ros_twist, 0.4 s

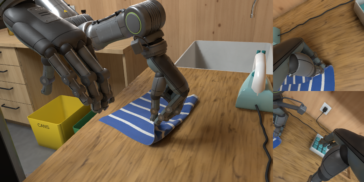R 680 -203 225, 0 0 -100, 100 0 0, 114, tips 18 -13 147, 25 124 148, 5 125 149, -15 125 145, -33 123 122. L 767 -13 76, -35 -15 -93, -90 -21 37, 0, tips 17 -49 150, 28 -60 150, 8 -63 151, -12 -51 67, -26 -49 60. Camera 961 -512 410, -40 81 -43, 91 41 -7

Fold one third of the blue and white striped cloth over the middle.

right_twist: {linear: {x: 0.000, y: 0.000, z: 0.000}, angular: {x: 0.00, y: 0.00, z: 0.00}}
right_gripper: {position: 0.114}
right_thumb: {thumb_x: 0.000, thumb_y: 0.000, thumb_z: 0.000}
right_index: {index_x: 0.000, index_y: 0.000, index_z: 0.000}
right_middle: {middle_x: 0.000, middle_y: 0.000, middle_z: 0.000}
right_ring: {ring_x: 0.000, ring_y: 0.000, ring_z: 0.000}
right_little: {little_x: 0.000, little_y: 0.000, little_z: 0.000}
left_twist: {linear: {x: 0.004, y: 0.000, z: 0.001}, angular: {x: 0.00, y: 0.00, z: 0.00}}
left_gripper: {position: 0.000}
left_thumb: {thumb_x: 0.000, thumb_y: 0.000, thumb_z: 0.000}
left_index: {index_x: 0.000, index_y: 0.000, index_z: 0.000}
left_middle: {middle_x: 0.000, middle_y: 0.000, middle_z: 0.000}
left_ring: {ring_x: 0.000, ring_y: 0.000, ring_z: 0.000}
left_little: {little_x: 0.000, little_y: 0.000, little_z: 0.000}
